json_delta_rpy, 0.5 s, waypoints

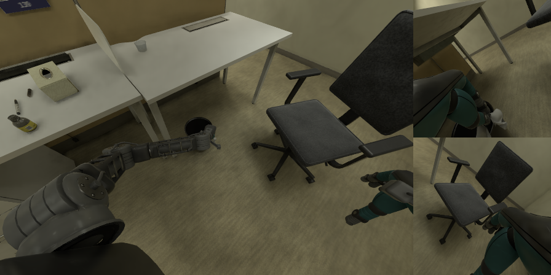R 494 -129 846, 0 0 -100, 100 0 0, 96, tips 15 -12 123, 21 106 124, 4 106 125, -13 107 122. L 565 397 449, 22 14 -97, -82 -51 -26, 0, tips 14 -37 126, 21 -50 125, 4 -48 126, -12 -47 122. Base. Head 48 56. Camera 207 53 1167, 37 42 -83, 74 -67 0

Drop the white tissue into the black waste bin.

{"right": {"position": {"x": 0.2, "y": 0.0, "z": -0.2}}, "left": {"position": {"x": 3.7, "y": 15.7, "z": -6.2}, "thumb": {"thumb_x": 2.5, "thumb_y": -16.8, "thumb_z": -5.0}, "index": {"index_x": -0.9, "index_y": 10.0, "index_z": -3.8}, "middle": {"middle_x": 0.8, "middle_y": 3.5, "middle_z": -1.5}, "ring": {"ring_x": 0.0, "ring_y": 0.1, "ring_z": 0.0}}}
